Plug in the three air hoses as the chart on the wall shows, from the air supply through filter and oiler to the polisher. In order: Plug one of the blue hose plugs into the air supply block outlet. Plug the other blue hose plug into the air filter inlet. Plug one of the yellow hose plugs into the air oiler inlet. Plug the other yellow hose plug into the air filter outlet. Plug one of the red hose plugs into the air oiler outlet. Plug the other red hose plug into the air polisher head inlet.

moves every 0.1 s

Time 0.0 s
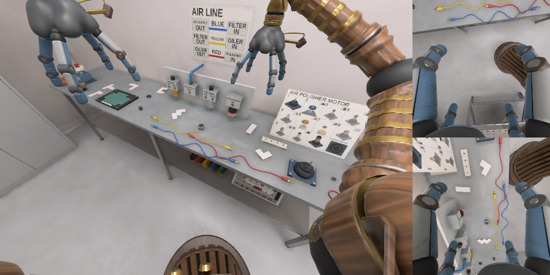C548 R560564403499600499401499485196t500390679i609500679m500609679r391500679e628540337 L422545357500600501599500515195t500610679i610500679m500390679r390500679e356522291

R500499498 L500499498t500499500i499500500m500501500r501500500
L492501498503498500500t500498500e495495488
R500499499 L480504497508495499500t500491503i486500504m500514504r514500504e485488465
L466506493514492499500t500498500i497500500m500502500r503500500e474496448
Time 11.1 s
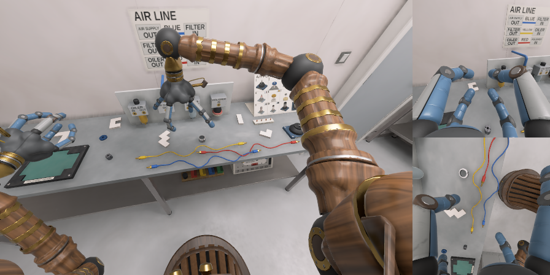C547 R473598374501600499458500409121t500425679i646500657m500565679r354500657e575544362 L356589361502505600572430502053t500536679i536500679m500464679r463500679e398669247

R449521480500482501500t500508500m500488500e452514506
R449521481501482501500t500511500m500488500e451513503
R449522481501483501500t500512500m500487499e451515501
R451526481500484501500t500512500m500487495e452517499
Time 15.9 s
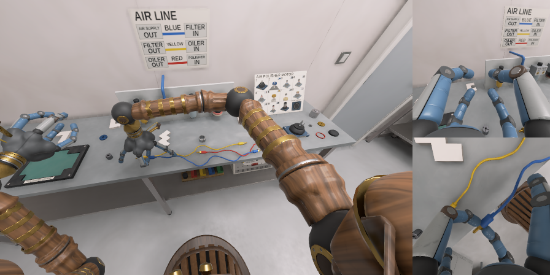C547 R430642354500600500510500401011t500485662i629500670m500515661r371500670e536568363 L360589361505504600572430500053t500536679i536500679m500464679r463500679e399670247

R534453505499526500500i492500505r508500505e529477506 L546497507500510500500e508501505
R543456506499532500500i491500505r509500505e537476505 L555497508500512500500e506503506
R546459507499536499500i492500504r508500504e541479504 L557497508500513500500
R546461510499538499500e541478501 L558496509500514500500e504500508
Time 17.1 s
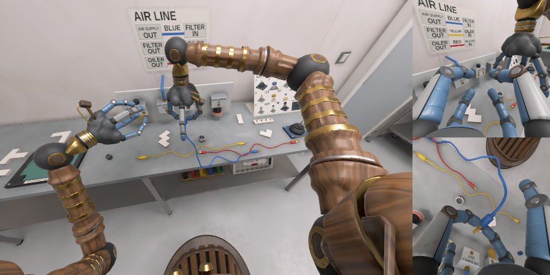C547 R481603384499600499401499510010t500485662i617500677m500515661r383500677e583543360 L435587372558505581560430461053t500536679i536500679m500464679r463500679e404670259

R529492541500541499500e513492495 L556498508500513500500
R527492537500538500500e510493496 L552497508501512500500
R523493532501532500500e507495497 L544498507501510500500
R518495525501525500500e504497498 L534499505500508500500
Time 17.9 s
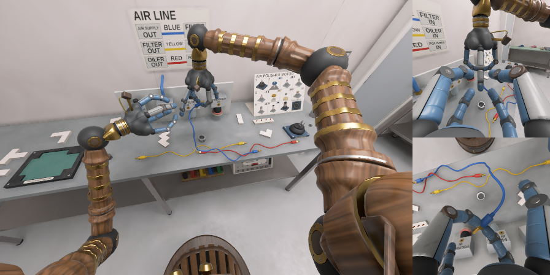C548 R497599406499600500435499576010t500486662i616500677m500515661r384500677e589538357 L465586376575505566550430449053t500536679i536500679m500464679r463500679e403666269

hold
hold
hold
hold
R499499498 L499499499
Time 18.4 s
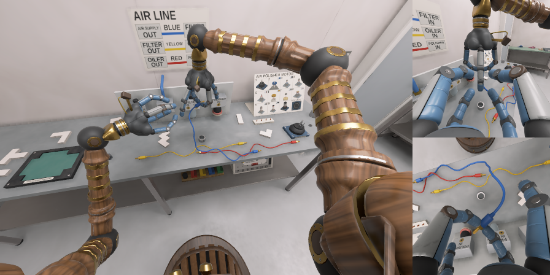C548 R497599406499600500435499576010t500486662i616500677m500515661r384500677e589538357 L465586376576505565549430448053t500536679i536500679m500464679r463500679e403666269

hold
hold
L500500499
hold
L501500500
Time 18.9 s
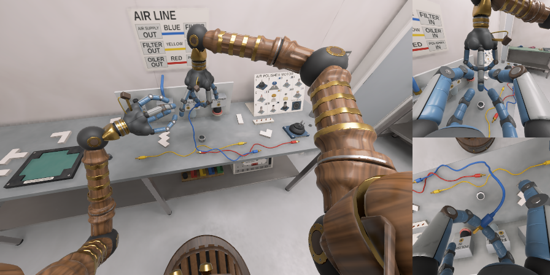C548 R497599405499600500435499576010t500486662i616500677m500515661r384500677e589538357 L464586376576505565549430448053t500536679i536500679m500464679r463500679e403666269

L507501505501499500500
L515504512502499499500
L525506519502500498500
L531505525502500498500
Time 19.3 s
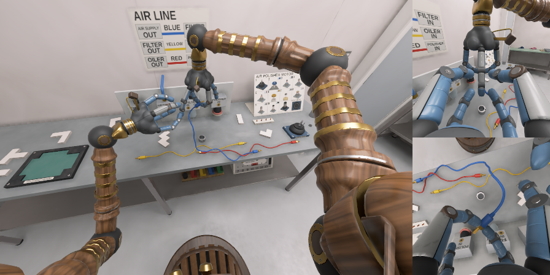C547 R497599406499600500435499576010t500486662i616500677m500515661r384500677e589538357 L470588382576502565548430447053t500536679i536500679m500464679r463500679e406667271

L534504528
L534504528
L530504525e503492519
L525506520t500498500i498500500m500502500r503500500e503494514
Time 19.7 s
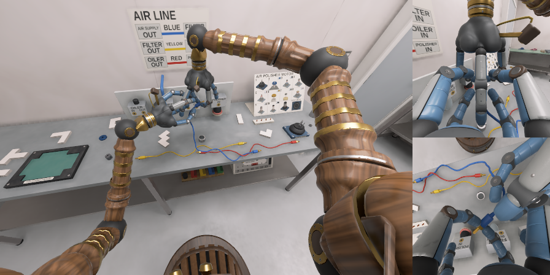C548 R497599405499600500435499576010t500486662i616500677m500515661r384500677e589538357 L485590394576501565547430446053t500536679i536500679m500464679r463500679e408664280

Rm499478483 L519510514t500497499i497500499m500503499r504500498e506498506
L513515510t500490496i486500494m500514494r515500494e508503500
L508515506t500496500i496500500m500503500r504500500e507505496
L504513503m500501502r501500502e505504495
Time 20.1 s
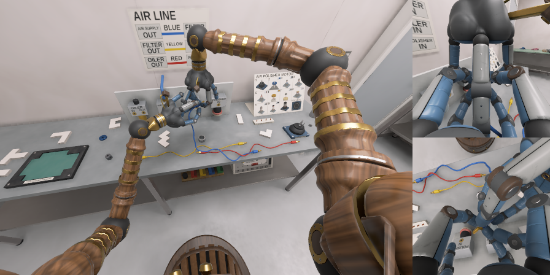C548 R497599405499600500435499576011t500486662i616500677m500516661r384500677e589538357 L491596400576501565547430446037t500529677i528500676m500472676r473500676e410664280

R500499499 L502507500t500503501i504500502m500496502r496500502e503502497
Lt500491496i487500494m500513494r513500494e501501500
Lt500499500i500500501m500501500r501500500
Lt500497499i495500498m500505498r506500498
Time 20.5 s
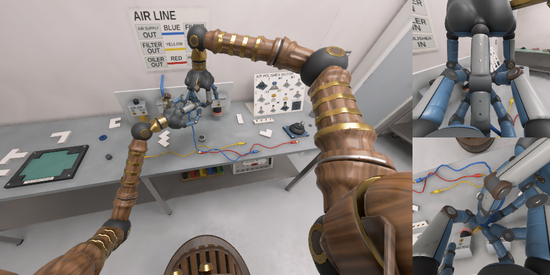C548 R497599405499600500435499576011t500486662i616500677m500516661r384500677e589538357 L492598400575501566547430446030t500526676i524500675m500476675r477500675e411665279

Lt500505503i506500504m500494504r494500504
Lt500499502i499500502m500500502r500500502
Li500500502r500500502
Lt500496501i496500501m500503501r504500501
Lt500495500i495500500m500504500r505500500
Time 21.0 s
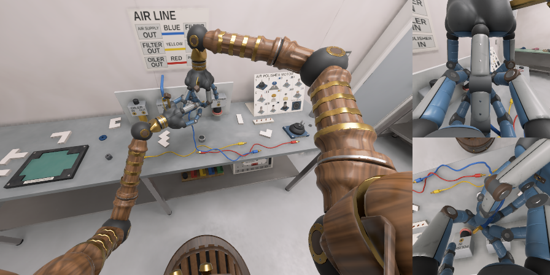C548 R497599405499600500435499576011t500486662i616500677m500516661r384500677e589538357 L492598400575501566547430446032t500526679i525500679m500474679r475500679e411665279

Lt500494500i495500500m500505500r505500500
Lt500494500i494500500m500505500r506500500
Lt500494500i494500500m500505500r505500500
Lt500494500i494500500m500505500r506500500
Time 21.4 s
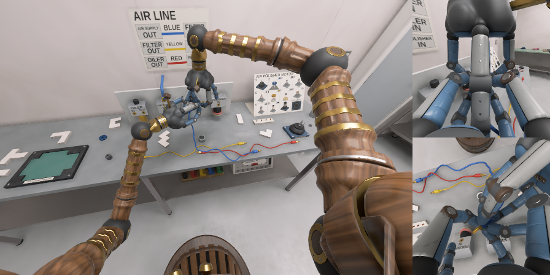C548 R497600405499600500435499576011t500486662i616500677m499516661r384500677e589538357 L492598400575501566547430446020t500519680i519500680m500480679r482500679e411665279

Lt500494499i493500499m500505499r506500499
Lt500494499i493500499m500506499r506500499
Lt500497499i496500498m500502499r503500499
Lt500488493i481500489m500517490r518500489
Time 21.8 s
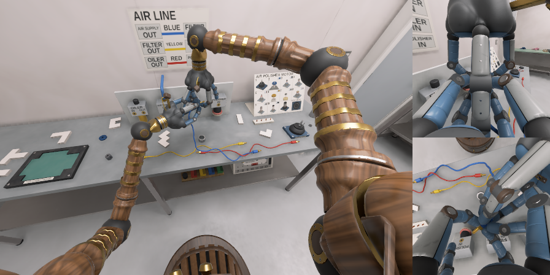C548 R497600406499600500435499576011t500486662i616500677m499516661r384500677e589538357 L492598400575501566547430446015t500515680i517500680m500481680r484500680e411665279

Rm501478483 Lt500478486i467500477m500531479r532500478
Lt500473480i460500468m500539470r539500469
Lt500473481i460500469m500538471
Lm500538472
Li461500470r538500471
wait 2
R501498499t500509492m500487491
R501498500t500501499m500498499
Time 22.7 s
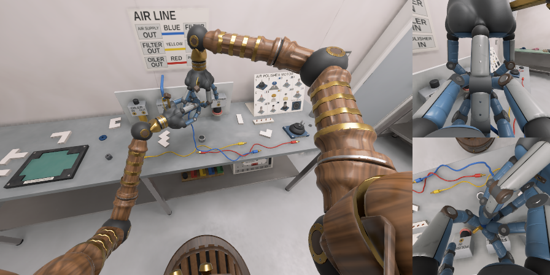C548 R497600405499600500435499576011t500485662i616500677m500516662r384500677e589538357 L492598400575501566547430446011t500513678i516500679m500483678r485500678e412665279

R502499500t500499500m500501500
R503499501t500499500
R507497504t500498499m500501499
R510495508t500498499m499502499
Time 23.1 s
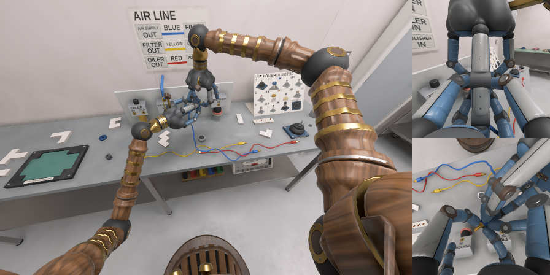C548 R499599407499600500435499576015t500483662i616500677m500518662r384500677e590538357 L492598400575501566547430446011t500513678i516500679m500483678r485500678e412665279

R512488509t500491500i511500494m499508500r489500494
R511480508t500491501i517500491m500509501r483500491 L500499499
R508471506i522500487r478500487e496486497
R504465502i518500489r482500489e492482497
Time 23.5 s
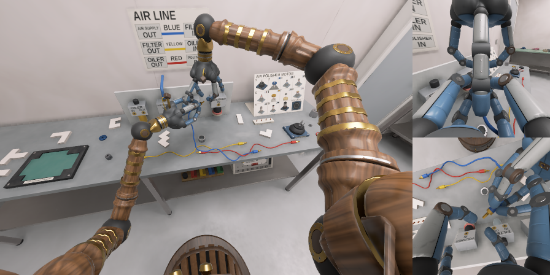C548 R503591411498600500435499576032t500474662i631500669m500526662r369500669e591535355 L492598400575501566547430447011t500513678i516500679m500483678r485500678e411665279

R499463498i513500490r487500490e489483498
R498469494500501500500i508500494r492500494e492487498
R516491490500504499500e512496495
R538513486500506499500i503500498r497500498e536506490
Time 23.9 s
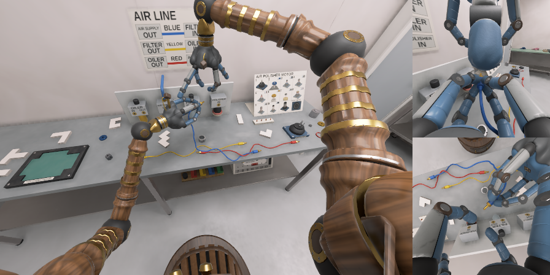C548 R504579410499600500436499577034t500474662i644500659m500527663r356500659e593529353 L492598400575501566547430446011t500513678i516500679m500483678r485500678e412665279

R551524483500508500500e549512486
R554525481500509501500e551513482
R553525481499509501500i501500499r499500499e548513480
R552526482499508500500e545514478
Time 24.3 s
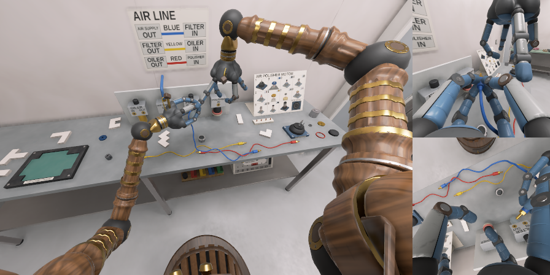C548 R528591401498600501448498585034t500474662i645500659m500527663r356500659e615533344 L492598400575501566547430446011t500513678i516500679m500483678r485500678e411665279

R550526483499508499500e542514477
R550526482499509499500e540514475
R551525482499509500500e540513471
R552526482499508500500
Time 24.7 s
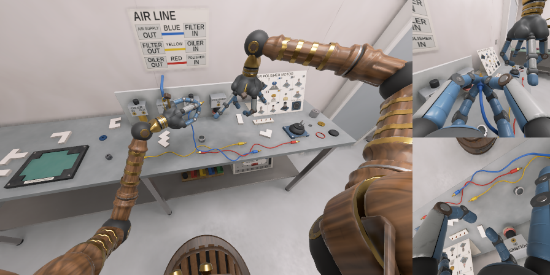C548 R551603394499600501459499591034t500474662i645500659m500527663r355500659e635539331 L492598400575501566547430446011t500513678i516500679m500483678r485500678e411665279

R550530483500508500500
R546534484500508499500e531520471
R540539487499507499500e525520475
R535544490499506500500e520523479
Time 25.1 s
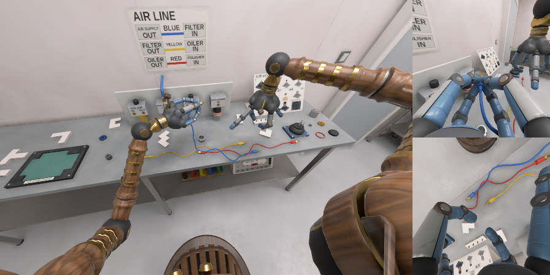C547 R570616388499600501469499595034t500474662i645500659m500527663r355500659e649548318 L491598400575501566547430446011t500513678i516500679m500483678r485500678e411665280

R528549493500504500500
R521549496500503499500
R513544499500502499500
R506537501e502520500
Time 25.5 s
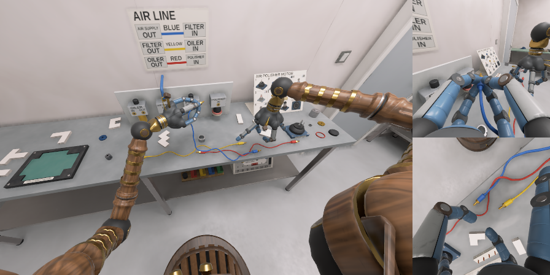C547 R581638386499600500475500597034t500474662i645500659m500527663r355500659e654560312 L491598400575501566547430446011t500513678i516500679m500483678r485500678e410665280

R502527501e499513503
R500517500
R499507500
R499502499
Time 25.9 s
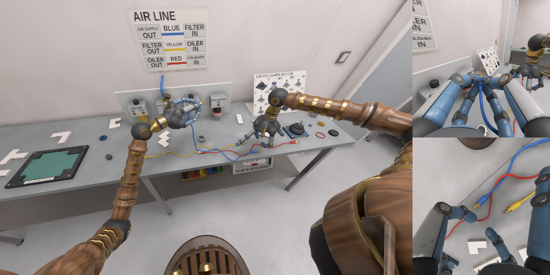C547 R583649386499600500475500597034t500474662i645500659m500527663r355500659e654565313 L491598400575501566547430447011t500513678i516500679m500483678r485500678e411665279

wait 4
R499498499
R498498499
hold
hold
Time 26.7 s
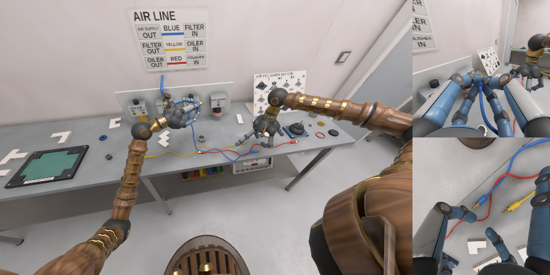C547 R582649387499600500475500597034t500474662i645500659m500527663r355500659e654565313 L491598400575501566547430446011t500513678i516500679m500483678r485500678e411665280

hold
R499508493501496500500
R498518488501491500500
R497524485500489500500
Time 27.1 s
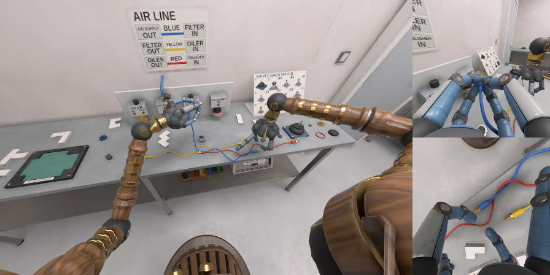C547 R582655384499600501467499594034t500474662i645500659m500527663r355500659e655567312 L491598400575501566547430446011t500513678i516500679m500483678r485500678e411665280

R496526486500489500500e501514498
R497525490500493500500e499511501
R499520495500497500500t500502500m500497500
R499512498t500505500m500495500
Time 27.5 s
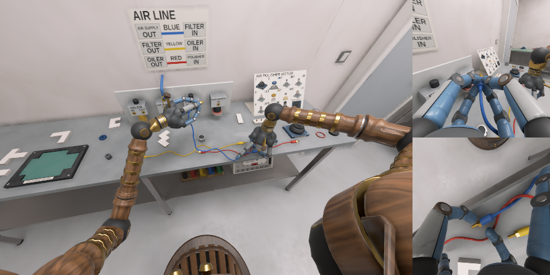C547 R581664380499600500458499591032t500475662i645500659m500526663r355500659e655572311 L491598400575501566547430446011t500513678i516500679m500483678r485500678e411665280

R500504499
R499501499t500504500m500495500
R499501499t500504500m500495500
R499501499t500504500m500495500
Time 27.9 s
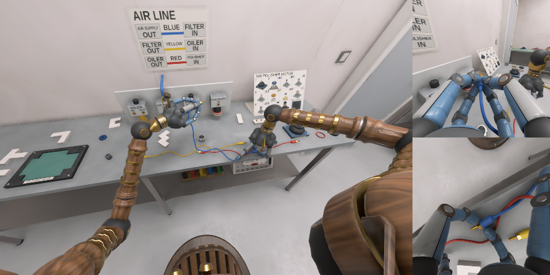C547 R581666380499600500458499591022t500480662i645500659m500521663r355500659e655573311 L491598400575501566547430446011t500513678i516500679m500483678r485500678e411665280

R499501499t500504500m500495500
Rt500505500m500495500
R499498499t500500499i501500499m500499499
R500497499t500505495i499500501m500490492r501500500
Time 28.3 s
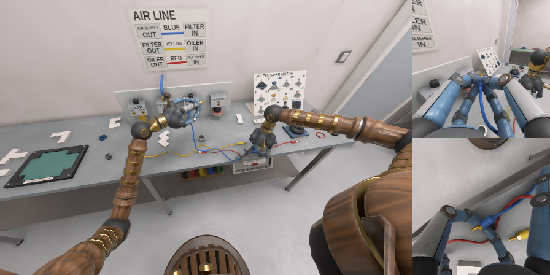C547 R581666381499600500458499591015t500482663i644500659m500517664r355500659e655573311 L491598400575501566547430446011t500513678i516500679m500483678r485500678e411665280

R500495499t500512490i496500504m500480483r504500503
R499484499t500516487i492500506m500475478r508500506
R499472498i491500507m500478481r507500505
R498461499i492500506m499478482r505500503e501478501
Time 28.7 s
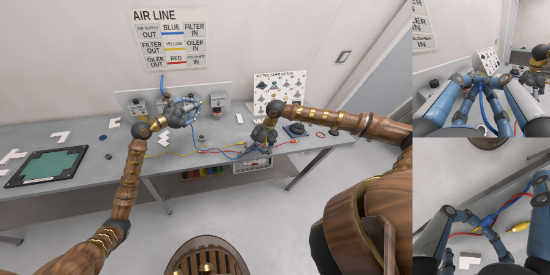C548 R581659380499600500458499591011t500484661i637500665m501514660r368500669e656570310 L491598400575501566547430446011t500513678i516500679m500483678r485500678e411665280

R497453500i492500505m499479483r502500501e498472503 L497500498500499500500e500497500
R492449502500499500500i492500505r499500499e495471506 L491502499500494500500
R486449505500498500500i492500505r497500498e492473510 L482505499499489500500
R478450510500497500500t500515488i492500505e485475519 L474508498498483501500
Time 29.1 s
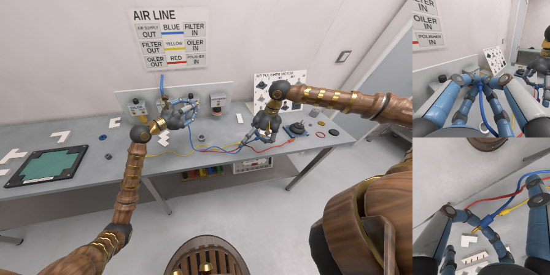C547 R577635383499600501457498590011t500484661i627500672m501514660r375500674e654557312 L486600401567502574554430453011t500513678i516500679m500483678r485500678e413667277

R471451514499496500500i492500504e479477527 L467510498498478501500
R464454516499495500500e473478532 L462512499498475501500
R460458517500495500500e470480533 L460513500497473501500
R454464517500494500500i496500502m499479484e465482535 L459515500497472501500
